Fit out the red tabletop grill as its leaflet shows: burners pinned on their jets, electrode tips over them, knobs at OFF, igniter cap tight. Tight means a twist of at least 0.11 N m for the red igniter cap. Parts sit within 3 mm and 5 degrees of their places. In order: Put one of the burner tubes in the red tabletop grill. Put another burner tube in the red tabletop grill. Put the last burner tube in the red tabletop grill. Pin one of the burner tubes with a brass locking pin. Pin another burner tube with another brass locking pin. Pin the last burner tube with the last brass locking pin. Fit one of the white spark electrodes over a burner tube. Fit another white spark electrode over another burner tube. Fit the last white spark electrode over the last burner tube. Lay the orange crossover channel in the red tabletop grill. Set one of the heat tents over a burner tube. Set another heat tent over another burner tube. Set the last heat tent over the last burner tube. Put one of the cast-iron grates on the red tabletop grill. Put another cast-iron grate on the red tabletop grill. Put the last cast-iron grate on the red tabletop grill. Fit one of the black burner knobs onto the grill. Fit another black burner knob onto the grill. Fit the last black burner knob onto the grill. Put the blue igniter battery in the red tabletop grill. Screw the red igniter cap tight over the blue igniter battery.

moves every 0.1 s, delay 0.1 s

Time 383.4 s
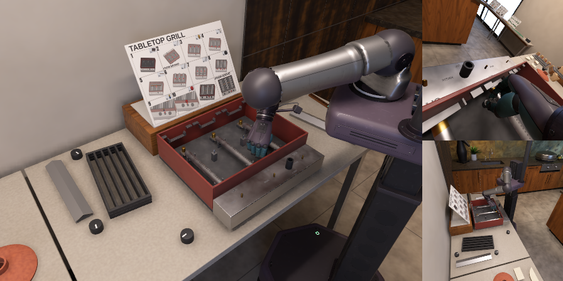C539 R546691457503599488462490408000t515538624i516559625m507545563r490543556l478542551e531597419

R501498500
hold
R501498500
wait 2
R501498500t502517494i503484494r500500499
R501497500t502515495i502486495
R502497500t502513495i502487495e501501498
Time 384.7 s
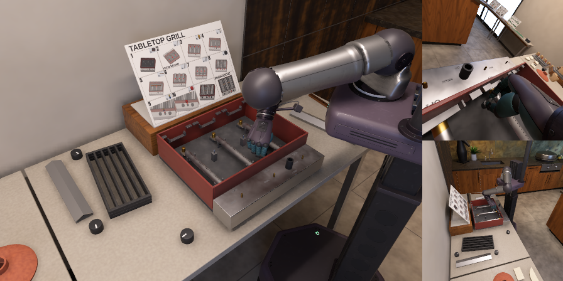C539 R546690457503599489462491408000t516537624i516559625m507545563r490543556l478542551e531597418

Ri501490497
hold
Rt501510496
Rt501510497
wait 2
R501501501t502516494i503485494m500500501r500500501
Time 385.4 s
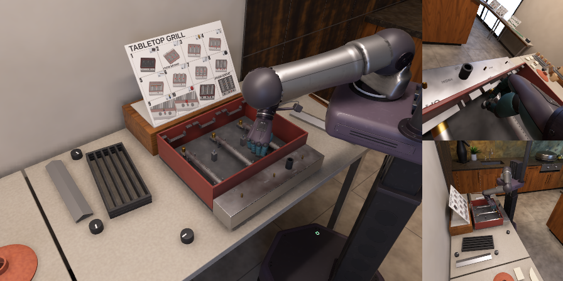C539 R546690457503599488462490408000t516537625i516559625m507545563r490543556l478542551e531597418

R501502501t502520492i504481492
R501503501
R501503501i503480492r500500499
R501503501i501480492m500500499
R501502500
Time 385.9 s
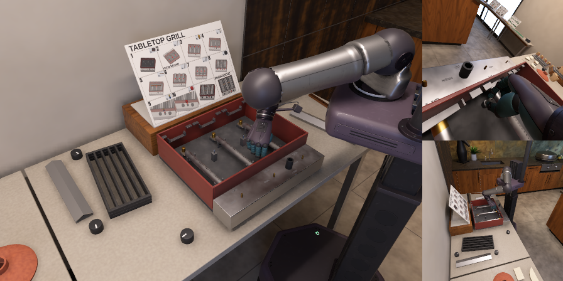C539 R546691458503599488462490408000t513539624i521558625m507545563r490543556l478542551e531598419

R501502500t506513496i497487495
Rt507508498i497491497
Rt508510497i498489496
Rt509513496i500488495
Rt508516495i501486495
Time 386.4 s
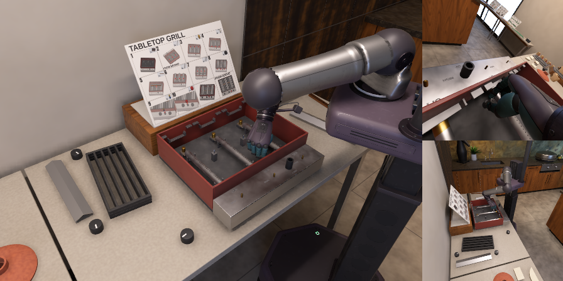C539 R546691457503599488463490408000t515537624i517558625m507545562r490543556l478542551e531598419

Rt502516494i502485494
Rt497515494i502484493
R499500503t495513494i502484493
Rt496518491i504477489
R499501503t497519490i505477488
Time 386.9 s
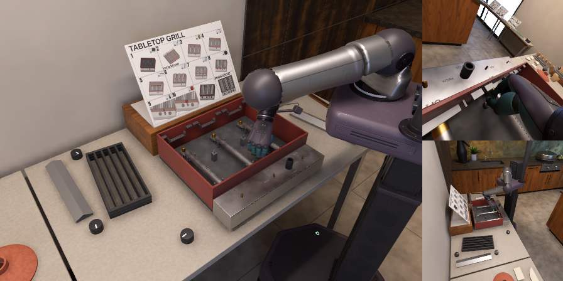C539 R546691457503599488463490408000t522548621i516554624m507545562r490543556l478542551e531598419

R500503501t497519490
R500504501t492493504i499505502m499498512r500497510l501497509
R501504502t494497501i501497499m499498511l501497508
R501504502t495509496i503485494m500499506r500499506l501499504
R500504502t494497501i501497499m500501503r500500503l500500502
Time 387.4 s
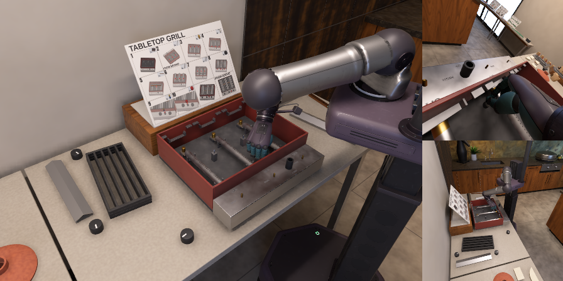C539 R546692457503599488462490408000t522548622i516556625m506543572r490540564l479539558e531598419

R500504501t495508497i501488495m500501499r500501499l500500499
Rt497518491i503478489m500500497r500500497l500500498
R499503502t498522488i505474487m500500497r500500497
Rm500500497r500500497
Rm500500497r500500497l501501498
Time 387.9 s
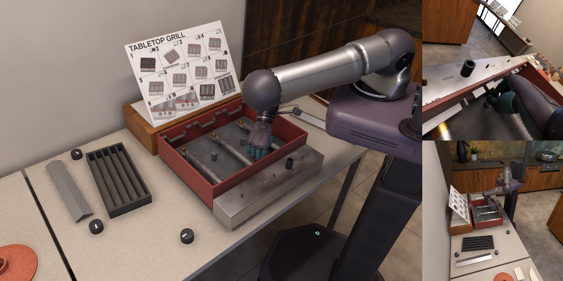C539 R546693457503599488462490408000t522552621i517553624m506544570r490540562l479540556e531599419

Rt493492504i499505502m500500505r500500504l500499504
Rt494500500i501494498m500500504r500500504l500499503
Rt495511494i503483492m500500501r500501501l500500501
Rt497520487i506473485m500500497r500500497l501500497
Rt497520488r500500497l501501497
Rt495517491i501476488m500500497r500500497l501501498
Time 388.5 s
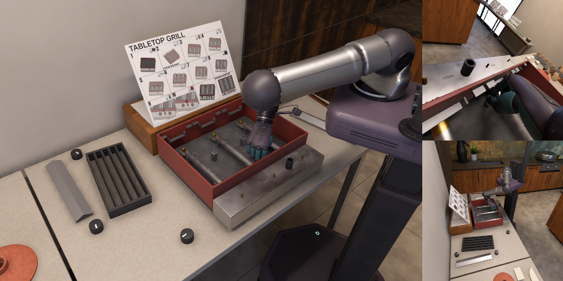C539 R546693457503599488462490408000t523551621i518555625m506544570r490541562l479539556e531599420

Rt496515492l500500498
R501499503t495508496i503483493m500500499r499500500l501500500
R502498502t494492501i501497498m500499503r500500502l500499502e502503497
Rt493481504i499507501m500500505l500500504e502504496
R503498501i499507501m500500505r500500502
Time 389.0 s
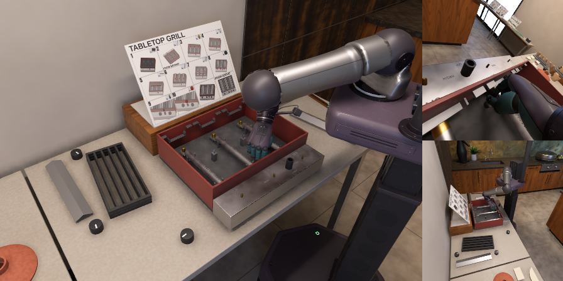C539 R546693457503599488462490408000t522550621i517554625m506543569r490540561l480539555e531599419

R502497501t494482503i499509501m500500502r500500502l500500503
Rt496488501i499507501m500500502
R501497500i499507500r500500502
R501497500t499496500r500500502
R501496500t500499500i499504500
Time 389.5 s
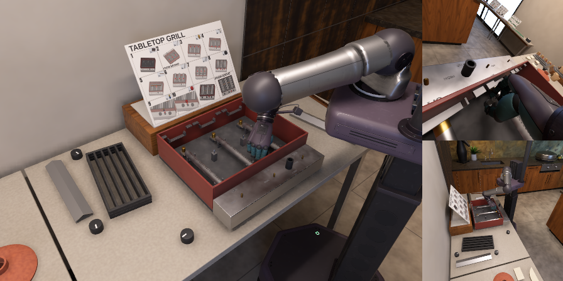C539 R546692457503599488462490408013t515527625i515565625m506543574r490541564l479539559e532600418

R500496500i500504500
R500495500i500503500
R500495501
hold
R501497501
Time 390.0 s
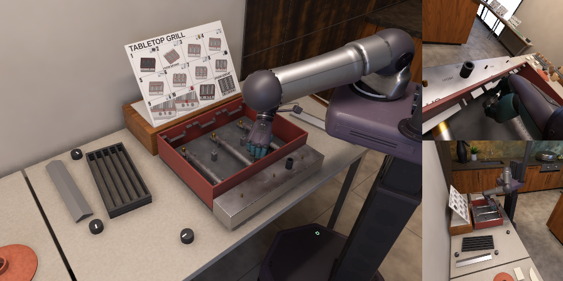C539 R546691457503599488462490408015t515526625i515569625m506544574r490540566l479539559e532598418

hold
Ri500499500
Ri500498500
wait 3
R500500500t500503499i500498499
R499499500t501506499i501496499m500500497r500500498l500500498
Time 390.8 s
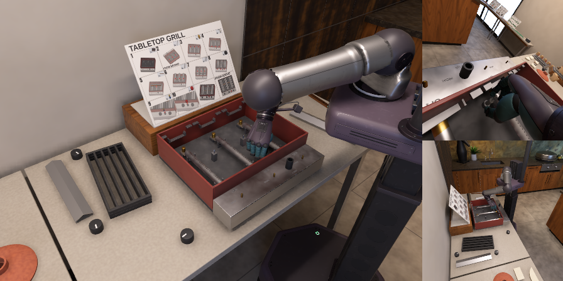C539 R546690457503599488462490408015t515526625i515568625m506543574r490540566l479539559e531598418

Rt500502500i500499500m499500500r500500501l500500501
Rt500504500i500497500m500500498r500500499l500500499
Rm500500498r500500498l500501498
Rt500500501i500498500m500500501r500500501l500500501
Rt500502500i500498500r500500501l500500501
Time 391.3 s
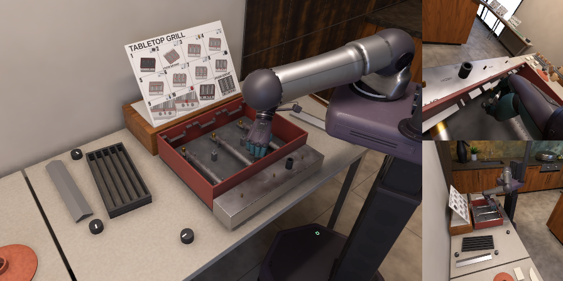C539 R545690457503599488462490408007t515532624i516564625m506543572r490540564l479540558e531598418

Rt500499500i500500501r500500502
hold
hold
Rt500499500
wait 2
Rt500505500i500494500
hold
Ri500493500
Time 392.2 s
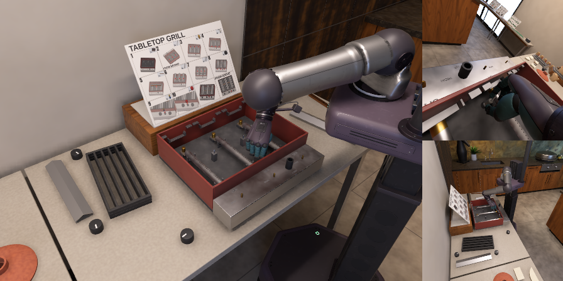C539 R545690457503599488462490408007t515531624i516563626m506543574r490540566l479539559e531598418

Rt500504500i501493500
Rt500503499i501495498
Rt500506498i501493497m500500497r500500498l500500498
Rt501506498r500500497
Rt501509498i501492498m500500497l501500497
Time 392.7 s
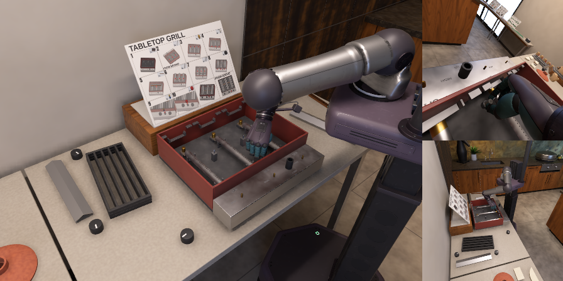C539 R545690457503599488462490408002t515534625i516557626m506543574r490540565l479539559e531598418

Rm500500497r500500497
Rm500500497r500500497l501500498
hold
Rm500500497r499501498l500501498
hold
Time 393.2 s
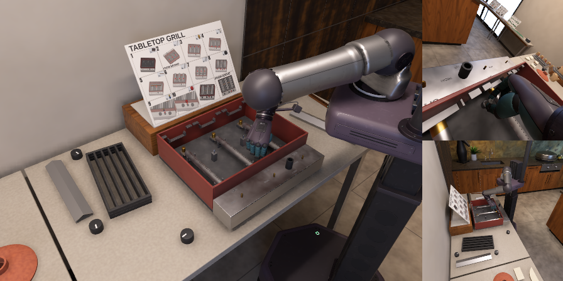C539 R545690457503599488462490408001t515535625i516557626m506544568r490541560l479540555e531598418

hold
R501500500t501512496i502488496r500501499
R501500499t502517495i503483494m500501498r500501498l500501498
R500501499
R501502499m500500497r500501498e501503498
R501503500m500500498r500501498l500500498e501505499
R501504500
